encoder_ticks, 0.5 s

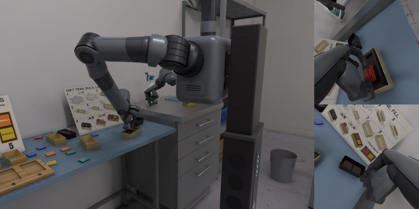R joints 21 82 -42 133 37 -57 61, 510 -240 950, 0 0 -100, 99 11 0, 0, tips 23 44 80, 23 47 124, 6 44 75, -13 40 67. L joints 90 47 -124 109 13 -15 68, 503 -4 853, 18 7 -98, -32 95 1, 18, tips 17 -22 108, 26 -70 109, 6 -44 66, -13 -42 59. Torso joints 688. Base. Camera -266 852 1229, 54 -81 -21, -83 -55 -2
2287,2978,1568,3561,2472,1399,2747,0,23,44,80,23,47,124,6,44,75,-13,40,67,3070,2580,640,3283,2198,1874,2820,18,17,-22,108,26,-70,109,6,-44,66,-13,-42,59,688,0,0,2048

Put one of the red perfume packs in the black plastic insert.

2287,2978,1568,3561,2471,1399,2747,0,23,44,80,23,46,124,6,44,75,-13,40,67,3054,2572,647,3270,2192,1874,2818,15,18,-24,107,26,-67,108,6,-44,67,-13,-41,60,688,0,0,2048
